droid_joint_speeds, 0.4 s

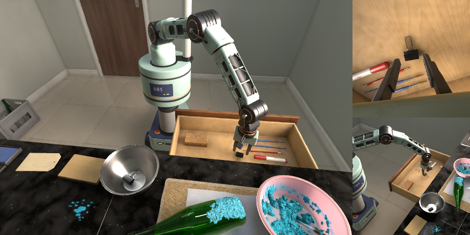R joints -37 69 4 64 -5 47 57, 566 440 32, 0 0 -100, -26 -96 0, 44. Torso joints 55. Camera 1117 250 683, -75 -13 -65, -14 99 -3

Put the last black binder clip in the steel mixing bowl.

[0.00, 0.04, 0.00, -0.01, 0.00, -0.02, 0.00, 0.45, 0.000]
